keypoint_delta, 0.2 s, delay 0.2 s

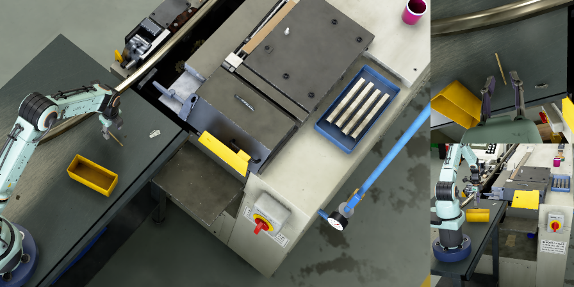R -140 1792 779, 0 100 0, 72 0 70, 31. Camera 1992, 7 92 38, 100 -8 0

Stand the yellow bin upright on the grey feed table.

R500510501499501500499501500
